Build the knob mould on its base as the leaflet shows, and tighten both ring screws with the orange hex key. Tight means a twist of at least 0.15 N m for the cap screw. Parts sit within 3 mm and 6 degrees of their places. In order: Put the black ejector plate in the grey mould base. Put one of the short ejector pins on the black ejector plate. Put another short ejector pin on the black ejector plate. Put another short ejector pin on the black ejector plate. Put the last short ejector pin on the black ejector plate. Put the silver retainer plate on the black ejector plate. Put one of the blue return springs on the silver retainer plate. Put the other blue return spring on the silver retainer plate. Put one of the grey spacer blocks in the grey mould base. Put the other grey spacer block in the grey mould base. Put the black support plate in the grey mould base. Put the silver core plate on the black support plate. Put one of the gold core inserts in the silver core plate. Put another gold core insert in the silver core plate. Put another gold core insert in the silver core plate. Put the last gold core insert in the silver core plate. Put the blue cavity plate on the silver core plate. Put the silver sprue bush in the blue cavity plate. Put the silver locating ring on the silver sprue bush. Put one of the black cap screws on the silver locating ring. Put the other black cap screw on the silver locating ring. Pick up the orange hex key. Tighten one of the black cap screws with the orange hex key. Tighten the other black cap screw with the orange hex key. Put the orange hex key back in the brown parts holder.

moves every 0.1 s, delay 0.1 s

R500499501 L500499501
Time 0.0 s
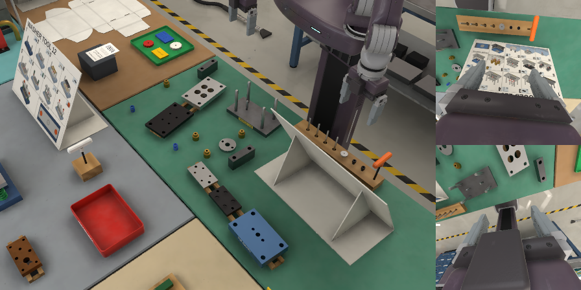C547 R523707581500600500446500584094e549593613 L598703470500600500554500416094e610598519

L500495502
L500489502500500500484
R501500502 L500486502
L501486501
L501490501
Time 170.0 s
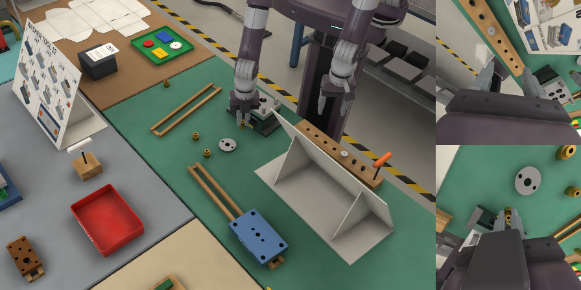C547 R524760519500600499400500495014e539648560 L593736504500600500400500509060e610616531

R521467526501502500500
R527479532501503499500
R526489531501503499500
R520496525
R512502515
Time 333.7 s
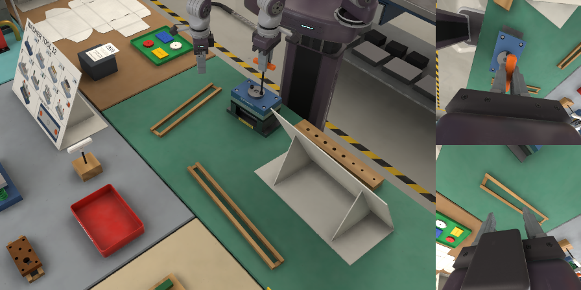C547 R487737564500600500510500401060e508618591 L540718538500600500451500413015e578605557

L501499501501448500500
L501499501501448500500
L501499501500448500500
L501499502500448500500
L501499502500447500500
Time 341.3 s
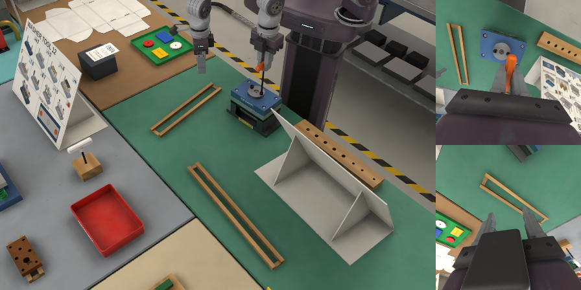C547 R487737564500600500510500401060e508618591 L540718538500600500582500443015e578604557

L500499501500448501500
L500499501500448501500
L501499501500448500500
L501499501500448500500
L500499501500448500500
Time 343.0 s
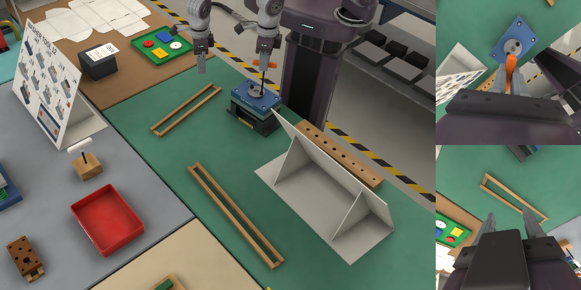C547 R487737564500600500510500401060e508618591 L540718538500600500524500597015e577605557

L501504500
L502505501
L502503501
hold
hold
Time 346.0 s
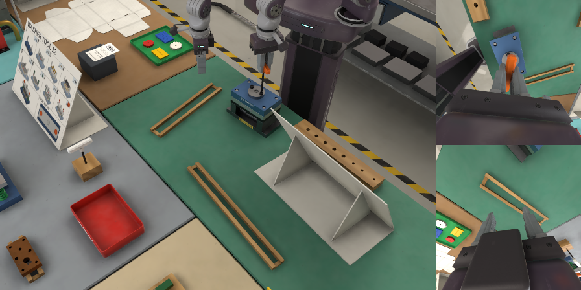C547 R487737564500600500510500401060e508618591 L540720538501600500403501475015e576606556

L501500501500517501500
L501500500501517501500
L501501500501515500500
L501501501500510500500
L501501501
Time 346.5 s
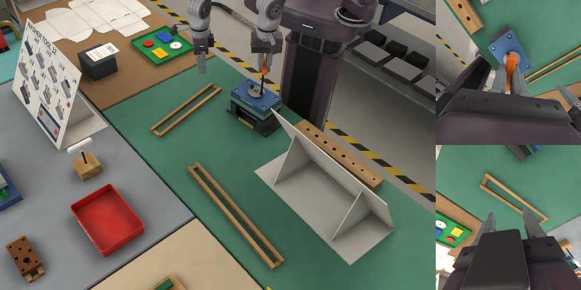C547 R487737564500600500510500401060e508618591 L540720538500600501400500501015e576606556

hold
hold
L501500501500494500500
L501500501500490500500
L501500501500492500500
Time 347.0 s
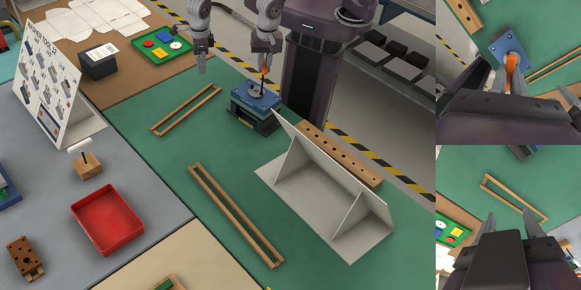C547 R487737564500600500510500401060e508618591 L540720538500600500400501495015e576606556

hold
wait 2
L501498501
L501496501
L501494501
L501494501
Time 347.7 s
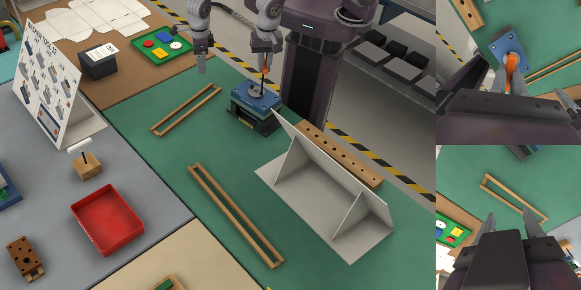C547 R487737564500600500510500401060e508618591 L540719538501600500400501492015e576606556

L501496501
hold
hold
R492499508 L501491500500495501500
R483499516 L500483501500489501500
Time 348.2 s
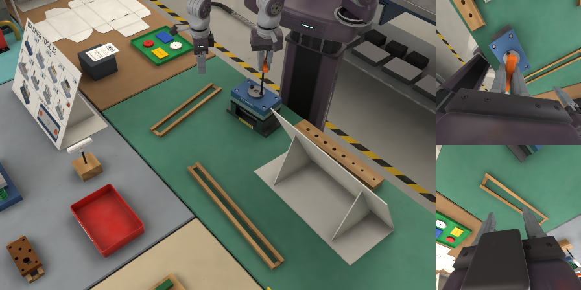C547 R487737564500600500510500401060e507618592 L540718538500600500400500491015e578604557

R475499522 L499486503500479500500
R470500526 L499494503500471499500
R473501522 L499498503500467499500
R481501513 L498498502500467500500
R491500506 L499498502500467500500
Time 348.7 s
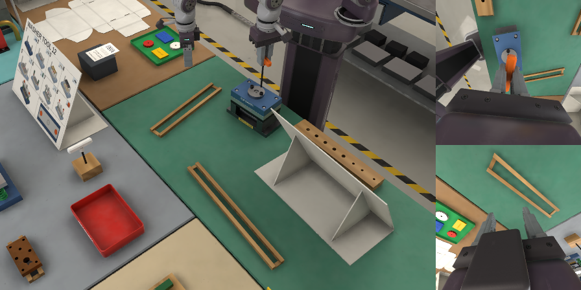C547 R474737575501600499510499401060e500619598 L539713539500600500413500452015e580602559

L500498502500467500500
L500498502500467500500
L499498503500467500500
L499499503500467500500
L500499503500467501500
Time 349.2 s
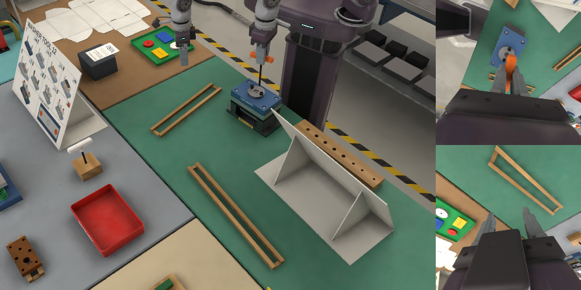C547 R472737576500600500510499401060e499620598 L538712540500600500458500409015e579602559

L500499502500467501500
L500499502500467500500
L500499503500466500500
L500498503500467500500
L499498502501467500500
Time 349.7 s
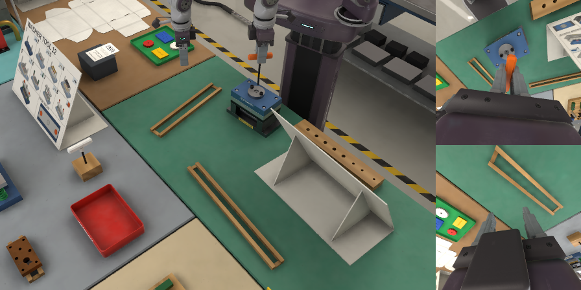C547 R471737576500600500510500401060e499620598 L537712541500600500519500402015e579602560

L499498502501467500500
L499498502500467500500
L499498502500467500500
L498499503500466501500
L498499503500466501500
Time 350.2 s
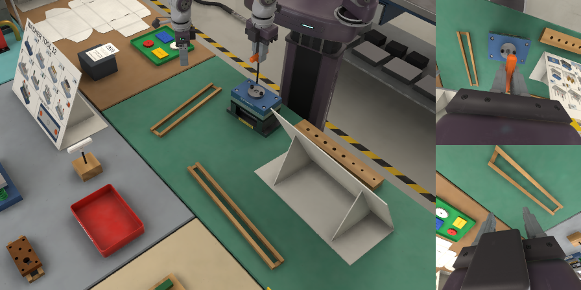C547 R471737576500600500510500401060e499620598 L536712542500600500573500432015e578602560

L499498503500467500500
L500498503500467500500
L500498503500467500500
L500498503500467500500
L499498502500466500500
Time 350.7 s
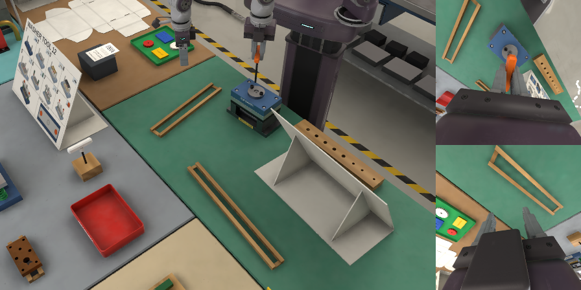C547 R471737576500600500510500401060e499620598 L535711544500600500599500489015e578602561

L499498502500467500500
L499498503500467500500
L499499503500467500500
L499499502500466501500
L499499502500467501500
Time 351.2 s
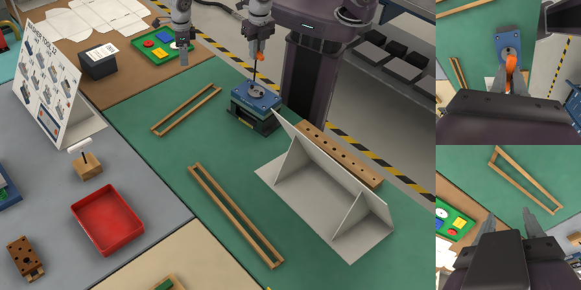C547 R471737576500600500510500401060e499620598 L533711545500600500583500555015e577602562

L499498503500467500500
L500499503500468500500
L500503503500471500500
L500508502500477500500
L500510501500486500500
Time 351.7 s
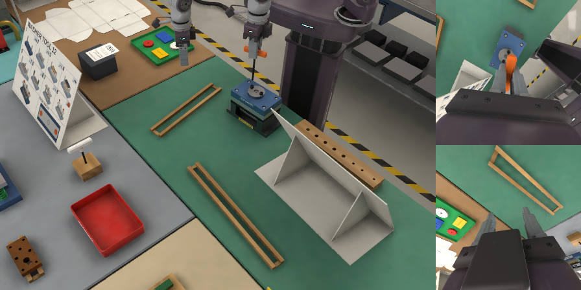C547 R471737576500600500510500401060e499620598 L532712546500600500539500592015e576603562

L501511500500494500500
L501507500
L501503501
L501501501
hold
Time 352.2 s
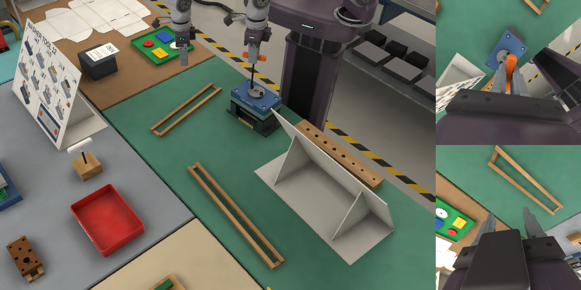C547 R471737576500600500510500401060e499620598 L532716546500600500530500595015e574605561

hold
L502499500500499500500
hold
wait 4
R502498500
hold
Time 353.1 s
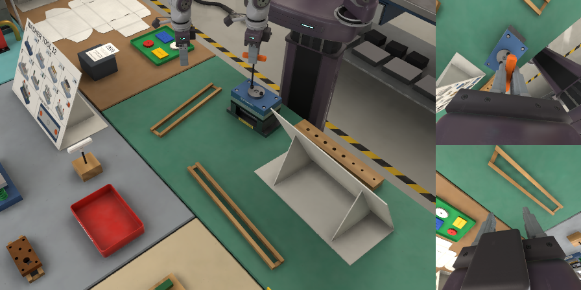C547 R471737576500600500510500401060e499620598 L532716546500600500530500595015e574605561

hold
hold
L501500500
L501502500
L501505500
L501506500499500501500
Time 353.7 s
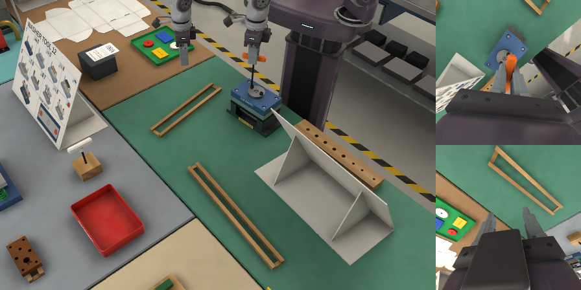C547 R472737576500600500510500401060e499619598 L532717546500600500530500595015e573606561

hold
hold
hold
L501500499
L502497499
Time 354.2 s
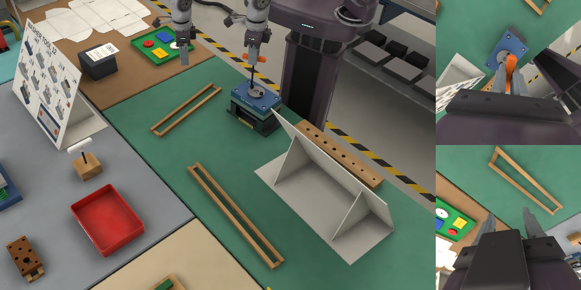C547 R472737576500600500510500401060e499620598 L532717546500600500530500595015e573606561

L502497500500500500500
L502497501
L502498501
hold
hold
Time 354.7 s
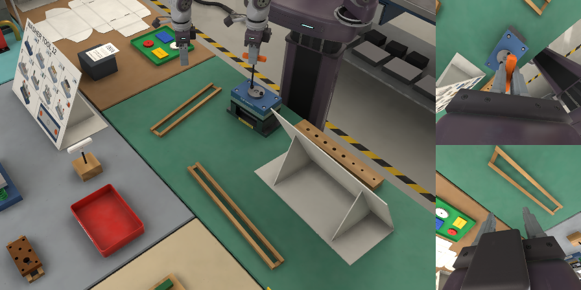C547 R472737576500600500510500401060e499619599 L532717546500600500530500595015e574606561

hold
L502500501
L503501502
L502504501
L502505500
L502503500
hold
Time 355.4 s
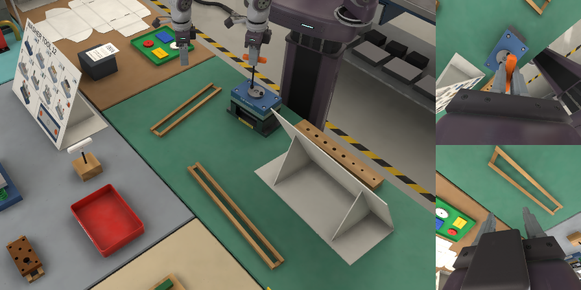C547 R472737576500600500510500401060e499619598 L532719546500600500530500595015e573606561

hold
L501500501500523500500
L501500501500546500500
L501500501500554500500
L502500501500555500500
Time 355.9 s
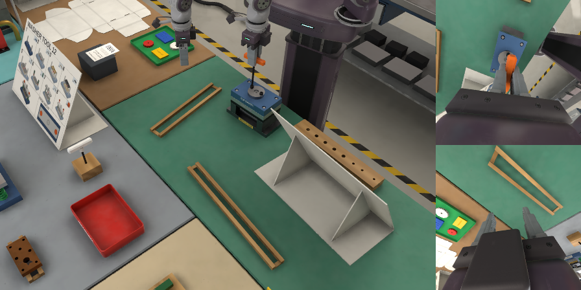C547 R472737576500600500510500401060e499619598 L532719546500600500575500566015e573606561

L502500501500555500500
L502500501500554500500
L502501501500554500500
L502501501500555500500
L502501501500555499500
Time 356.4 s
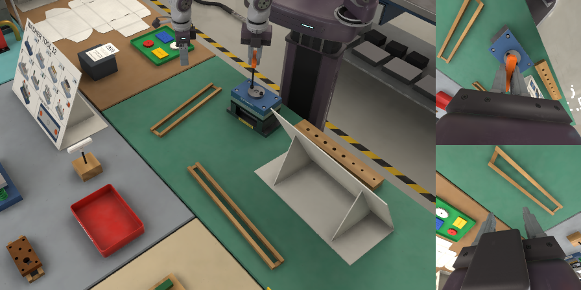C547 R472737576500600500510500401060e499619598 L533719546500600499598500479015e573606561

L502501500500554499500
L502501500501554499500
L502501500501554500500
L502501500500555500500
L501501500500555500500
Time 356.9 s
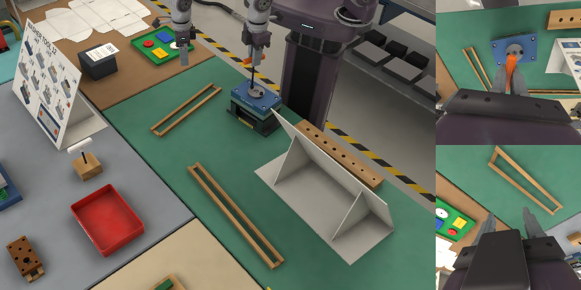C547 R472737576500600500510500401060e499619598 L533719546500600500533500405015e573606561

L501500500500554500500
L501500500500554500500
L501500500500555500500
L501500500500555500500
L501500500500554500500
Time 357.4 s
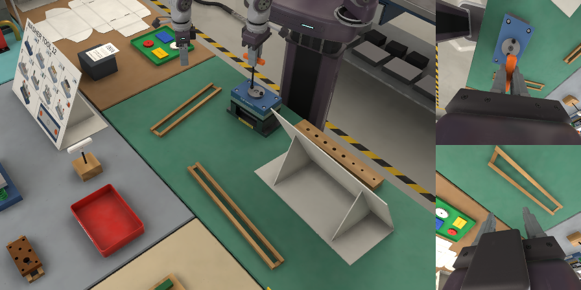C547 R472737576500600500510500401060e499619598 L533719546500600500435500424015e573607561

L500500500500554500500
L500500500500555501500
L500501500500555501500
L501501501500554501500
L501501501500555501500
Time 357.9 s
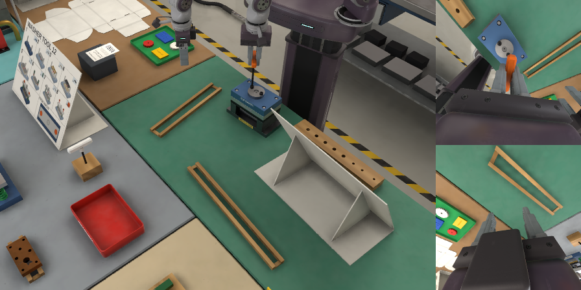C547 R472737576500600500510500401060e499619598 L532719546501600500401500516015e573607560

L501501501500555501500
L501501501500551500500
L501500501500532500500
hold
hold
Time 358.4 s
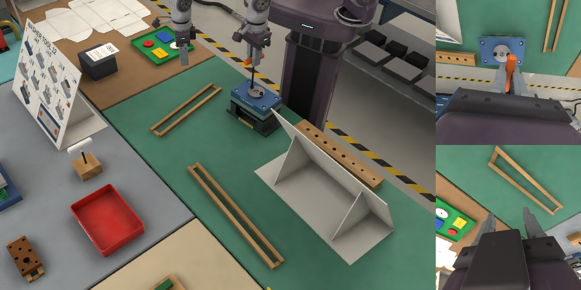C547 R472737576500600500510500401060e499619598 L532719546501600500443500582015e572607561

L501500501500500501500
hold
hold
L501497501
L501493501500496500500
L501493501500478500500
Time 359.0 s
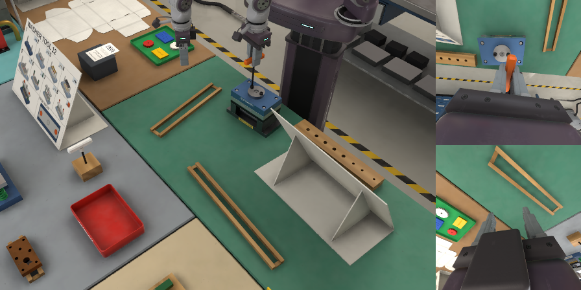C547 R472737576500600500510500401060e499619598 L532719546500600500443500582015e573606561

L501494501500459501500
L503499501500450501500
L502499500500448500500
L501499499500448500500
L502499499500448500500
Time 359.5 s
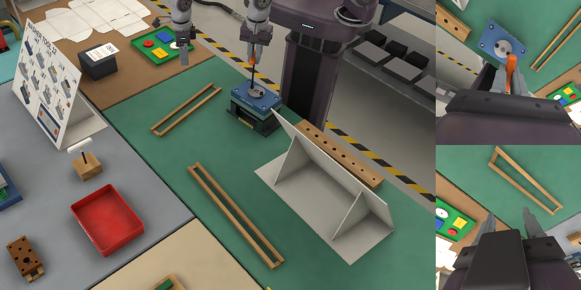C547 R472737576500600500510500401060e499619598 L532717546500600500403500525015e574606561

L503499500500448500500
L502499501500448500500
L502499501500448500500
L502499501501448500500
L502499501501448500500
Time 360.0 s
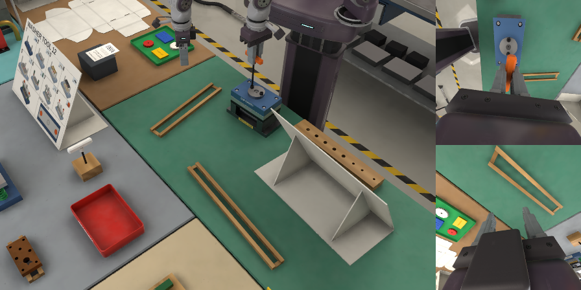C547 R472737576500600500510500401060e499619598 L532717546500600499426500433015e574606561

L502499501500447500500
L501499500500448500500
L501499500500448500500
L501500501500447500500
L501500501500448501500
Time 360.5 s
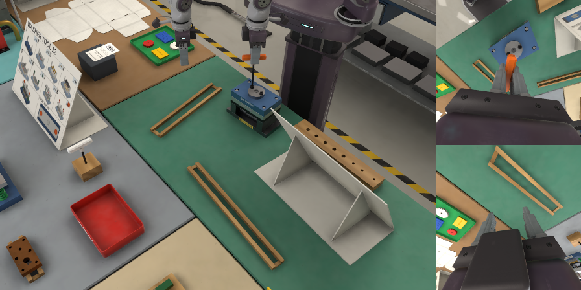C547 R472737576500600500510500401060e499619598 L533717546500600500515500401015e574606561

L502499501500448501500
L502499501500447500500
L501499501500448500500
L500500501500448500500
L500500500500447501500
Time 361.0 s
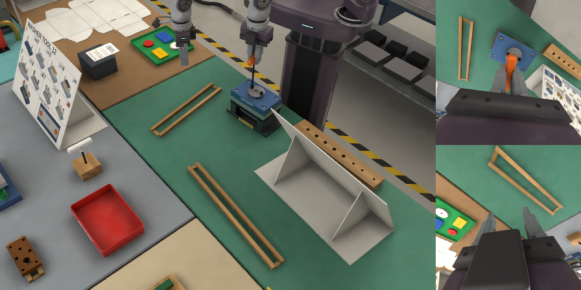C547 R472737576500600500510500401060e499619598 L533717546500600500591500458015e574606561

L501499500500448501500
L502498500500448500500
L502498500500448500500
L501499501500448500500
L501499501500450501500
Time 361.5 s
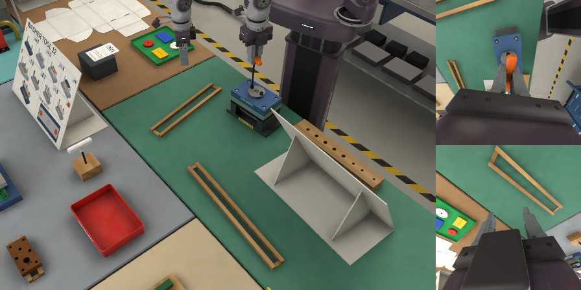C547 R472737576500600500510500401060e499619598 L532717546500600500585500553015e574606561

L501499500500461501500
L501499500500475500500
L501499500500487500500
L501499500500494500500
hold
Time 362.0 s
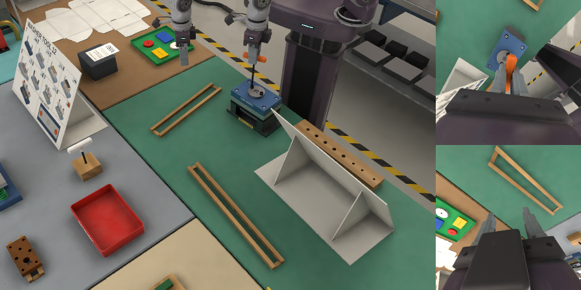C547 R472737576500600500510500401060e499619598 L532717546500600500537500593015e574606561

hold
L502499501500500500500
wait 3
L501500500
L501501499
L502504500
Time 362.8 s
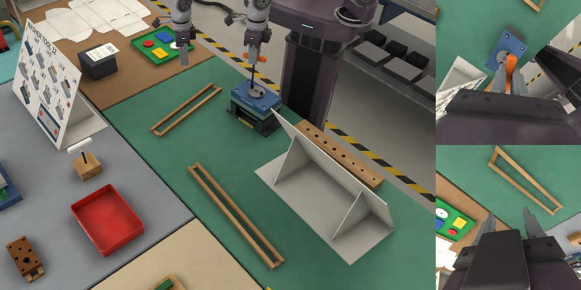C547 R472737576500600500510500401060e499619598 L532717546500600500536500593015e574606561

L503505501500503500500
L502503501500522500500
L501501501500543500500
L502500501500552500500
L502500501500554500500
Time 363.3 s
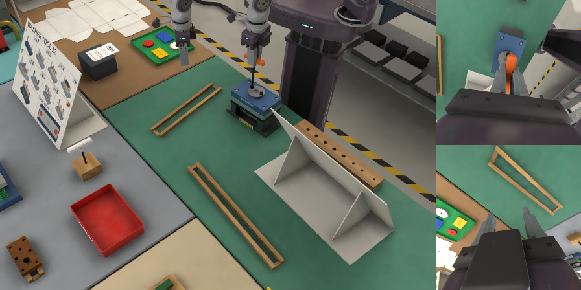C547 R472737576500600500510500401060e499619598 L532719546500600500572500570015e573607561

L501500501500554500500
L501500500500554500500
L501500500501554500500
L501500500500554500500
L501500500500554500500
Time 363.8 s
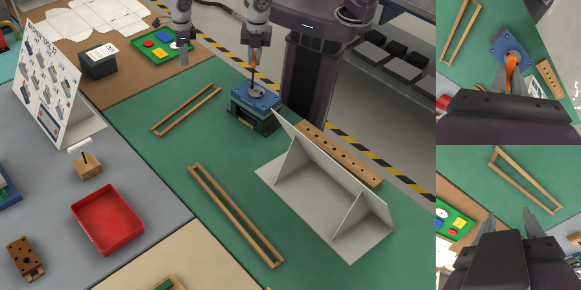C547 R472737576500600500510500401060e499619598 L533719546500600500597500475015e573607561

L501500500500554500500
L501500500500554500500
L501501500500554501500
L501501501500554501500
L501501501500554500500
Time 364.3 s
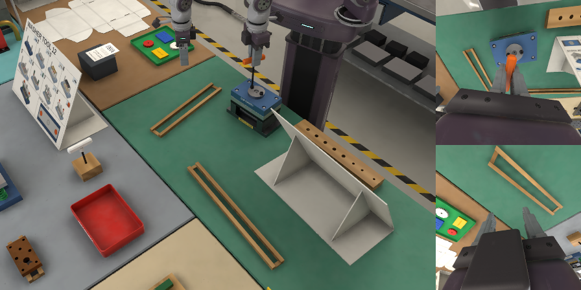C547 R472737576500600500510500401060e499619598 L533719546500600500520500402015e573607561

L501501501500554500500
L501501501500555500500
L501501501500554500500
L501501501501554500500
L501501500501554501500
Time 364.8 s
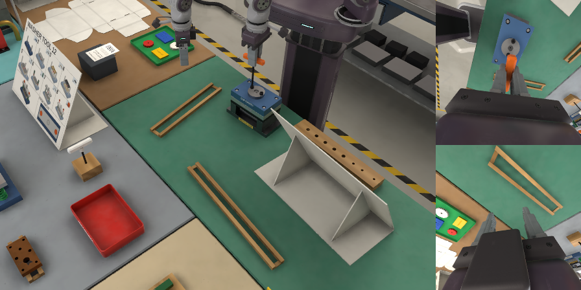C547 R472737576500600500510500401060e499619598 L532719546501600500426500432015e573607561

L501501500501554501500
L500501501500554500500
L501501501500553500500
L501501501500554501500
L501501501500554501500
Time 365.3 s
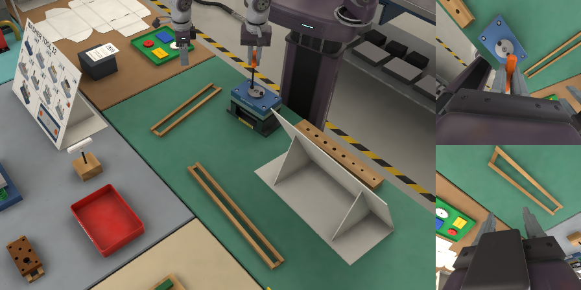C547 R472737576500600500510500401060e499619598 L532719546500600500401500517015e573607561

L501500501500554500500
L501500501500550500500
L501500501500532500500
hold
L501500501501502501500
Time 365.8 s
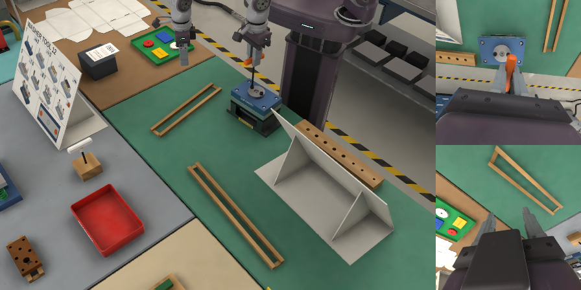C547 R472737576500600500510500401060e499619598 L532719546501600499443501582015e573607561

hold
hold
L501496501
L501492501500496500500
L501491501500477500500
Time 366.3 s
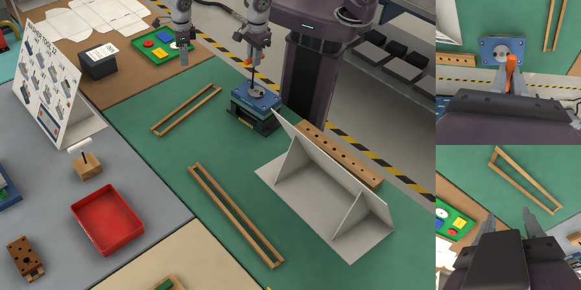C547 R472737576500600500510500401060e499619598 L532719546500600500443500582015e573607561

L502495501500458501500
L503499500500449500500
L502499499500449500500
L501499500500449500500
L501500501500448500500
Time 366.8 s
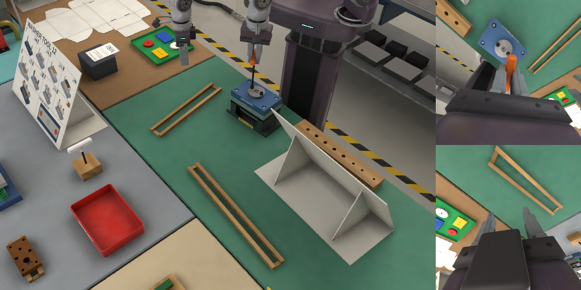C547 R472737576500600500510500401060e499619598 L532717546500600500400500506015e574606561

L502500501500448500500
L502499500500448500500
L502499500500448500500
L501499500500448500500
L501500501500448500500
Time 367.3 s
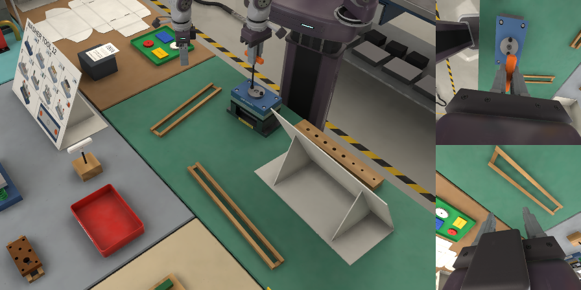C547 R472737576500600500510500401060e499619598 L532717546500600500433500426015e574606561

L501500501500448500500
L502499501500448500500
L502499501500448501500
L502499501500448501500
L502499501501447500500
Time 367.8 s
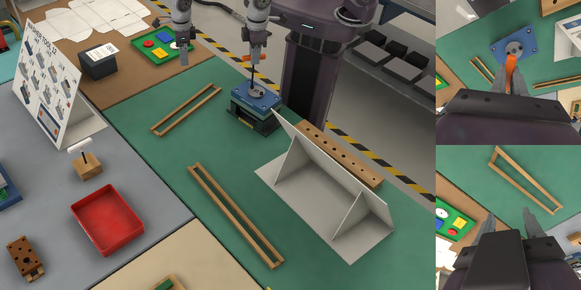C547 R472737576500600500510500401060e499619598 L533717546500600499534500406015e574606561

L502499501501447500500
L501499500500448500500
L501499500500448500500
L501499501500448501500
L501499501500447501500
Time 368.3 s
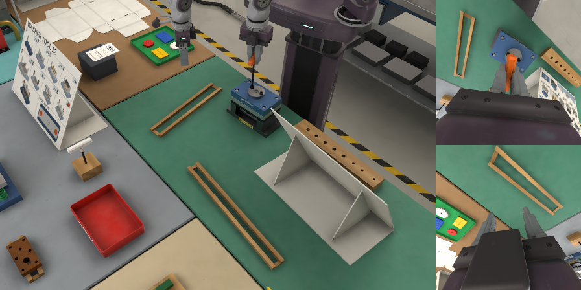C547 R472737576500600500510500401060e499619598 L533717546500600500594500467015e574606561

L501499501500448500500
L501499500500448500500
L501500500500448500500
L501500500500448500500
L501499501500450500500
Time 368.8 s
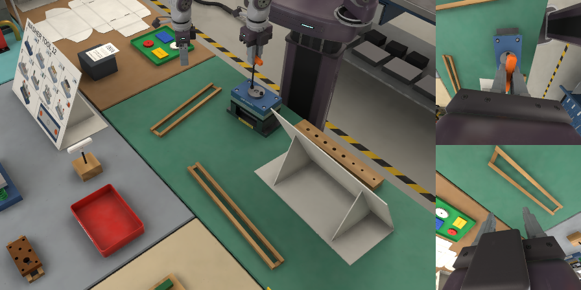C547 R472737576500600500510500401060e499619598 L532717547500600500579500561015e574606561

L502499501500461501500
L502499500499475501500
L502499500500486500500
L501499500500494500500
L501499500500498500500
